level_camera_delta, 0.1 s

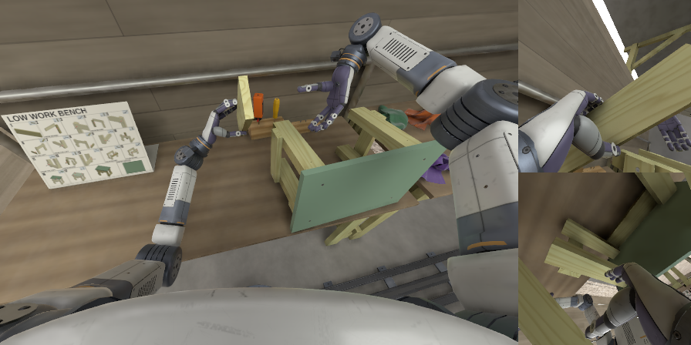R 142 288 462, -89 29 -35, 40 85 -34, 96, tips 15 -12 123, 21 104 125, 4 106 125, -13 107 122, -28 105 102. L -63 348 502, 98 -2 20, 16 71 -69, 82, tips 14 -1 124, 21 -98 125, 3 -98 125, -13 -99 121, -28 -94 108. Base. Head 0 52. Camera 630, 0 79 62, 100 0 0

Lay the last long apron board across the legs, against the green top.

R482501514484518504500t500500500i500501500m500500500r500499500l500500501 L518487488508505488485t503444486i499532500m501518499r501510501l500500500 B500500500 E499500
